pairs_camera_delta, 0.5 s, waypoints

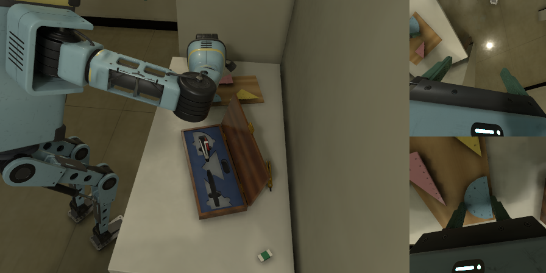R 9 -154 1161, 1 67 75, 10 74 -66, 55. L -243 -509 1101, 0 66 75, -72 -52 45, 110. Base. Camera 803, 0 -66 -76

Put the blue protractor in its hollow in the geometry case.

R: position x=+0 y=-19 z=-41 rotation rx=+0.0 ry=+6.8 rz=+8.6 grip=-5
